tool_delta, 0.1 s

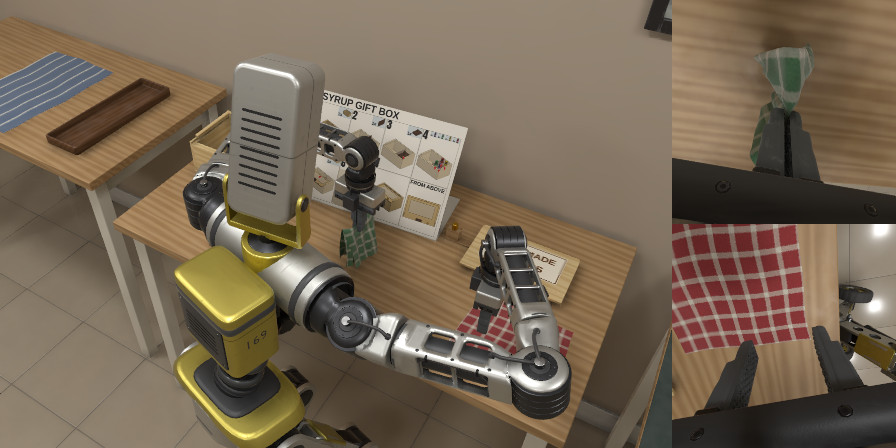R 303 997 821, 0 100 0, -47 0 -88, 50. L 52 1015 1118, 0 100 0, 79 0 -62, 3. Base. Camera 1150, 0 67 74, 100 0 0

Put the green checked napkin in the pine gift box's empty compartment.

R500500500 L498495480500500500499 B500500500
